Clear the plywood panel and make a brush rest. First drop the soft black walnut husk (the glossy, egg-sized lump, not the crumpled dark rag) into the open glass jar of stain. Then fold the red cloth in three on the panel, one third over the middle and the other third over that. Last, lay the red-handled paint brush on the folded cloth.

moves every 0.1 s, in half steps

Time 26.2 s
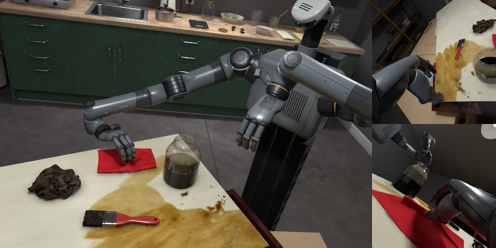C532 R474687475555558440539418457025t517526624i525567624m506568625r486568621e509644541 L564625437500600500562500578058t517490624i527416625m506416625r484416621e653587405

R487482529513500512500t500486500i501513500m500513500r499513500
R488476532516498516500t500483500i502516500m500514500r499514500
R492476525517494518500t500484500i501515500m500515500r499515500
R496478511521490526500i501510500
R501480503526484531500e487472527
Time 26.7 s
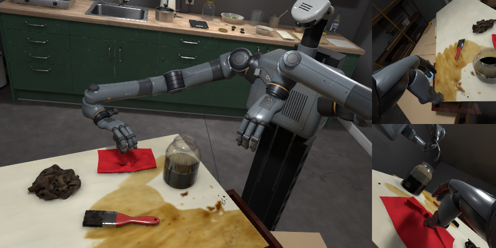C532 R471682482545577455556436447065t517506624i527588625m506588625r484588621e508643553 L564625437500600500562500578058t517490624i527416625m506416625r484416621e653587405

R504480501529480534500
R502480501531480535500m500501500
R503482499530480537500
R504490499528478536500
R505500497523472534500
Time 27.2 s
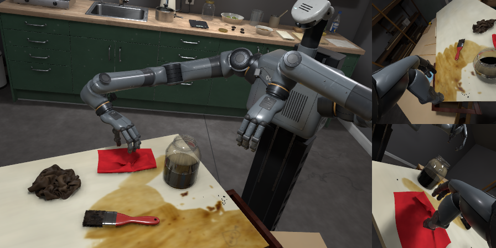C532 R471679483522597486582474450068t517504624i527588625m506589625r484589621e504635555 L564625437500600500562500578058t517490624i527416625m506416625r484416621e653587405

R505508497516464530500
R503514497512462527500
R503518499511466524500
R503518499509472519500
R503512499507480513500
